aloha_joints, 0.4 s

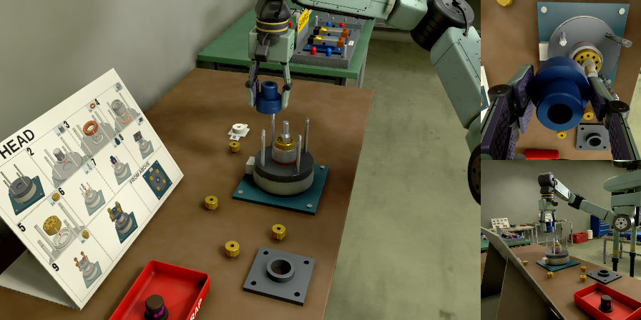R joints 71 113 -74 95 -65 103 -61, 685 -149 218, 1 -1 -100, -100 -2 -1, 54. Torso joints 618. Base. Camera 451 714 643, 28 -79 -55, -95 -32 -1
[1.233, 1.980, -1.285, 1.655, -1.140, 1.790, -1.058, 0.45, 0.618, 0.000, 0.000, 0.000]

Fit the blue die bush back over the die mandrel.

[1.337, 1.968, -1.234, 1.801, -1.100, 1.780, -1.004, 0.36, 0.617, 0.000, 0.000, 0.000]
